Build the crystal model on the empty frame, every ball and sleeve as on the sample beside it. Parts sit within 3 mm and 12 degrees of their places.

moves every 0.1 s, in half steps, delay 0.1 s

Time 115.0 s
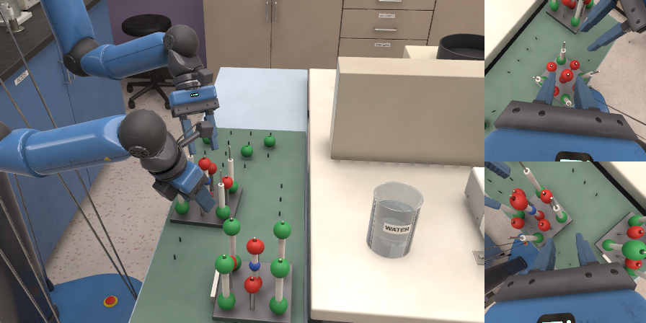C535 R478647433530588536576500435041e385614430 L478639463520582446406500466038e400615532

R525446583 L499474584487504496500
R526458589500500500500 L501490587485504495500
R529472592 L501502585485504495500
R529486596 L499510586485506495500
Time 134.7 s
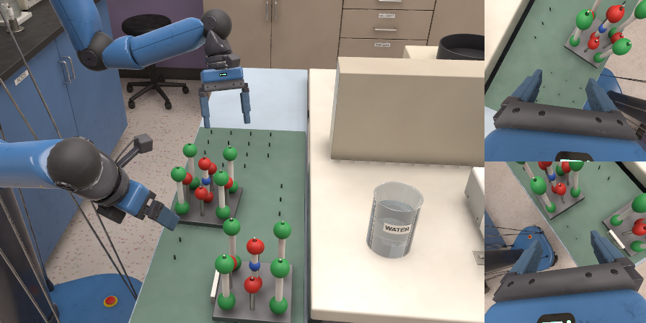C535 R457646419531582548584500446094e372616430 L490645498510588453402500479093e407614537

L499500504
L500500500
hold
hold
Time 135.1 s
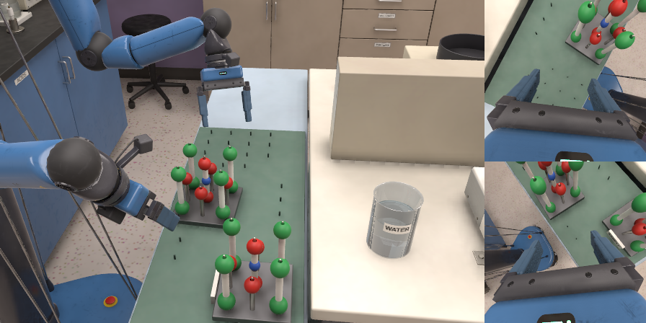C535 R457646418531582548584500446094e372616430 L489646500510588454402500479094e407614538

hold
hold
hold
hold
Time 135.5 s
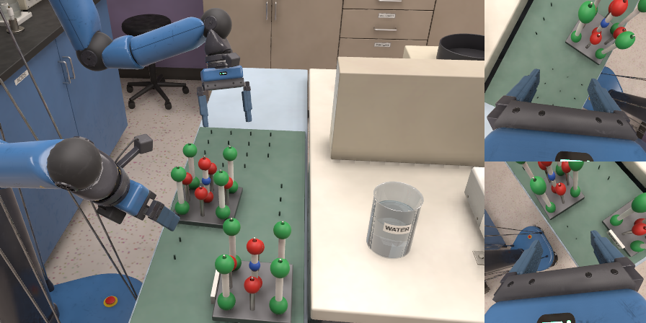C535 R457646418531582548584500446094e372616430 L490646500510588454402500479094e407614538

hold
hold
hold
hold
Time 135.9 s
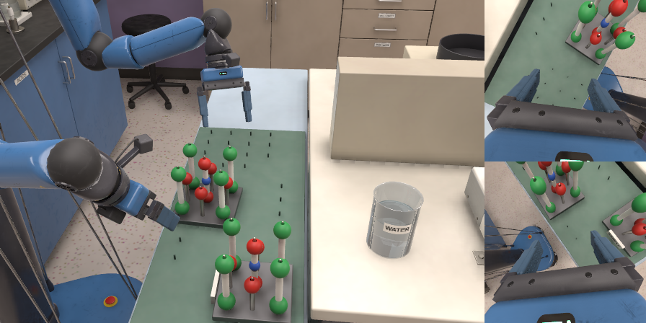C535 R457646418531582548584500446094e372616430 L490646500510588454402500479094e407614538

done
